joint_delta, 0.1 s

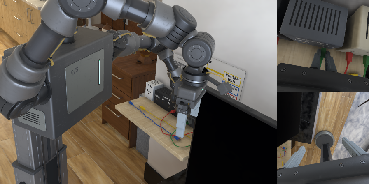R joints 148 -3 -144 92 -30 56 -172, 521 -78 1331, 0 0 -100, 0 -100 0, 110. L joints 50 80 -104 92 -26 -35 -22, 331 692 850, 22 44 -87, 89 -45 0, 14. Torso joints 876. Base. Camera 700 -788 1781, -38 81 -46, 89 45 6

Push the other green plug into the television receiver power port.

R498497500496500502500500 L499497501486505505495486 B500500500
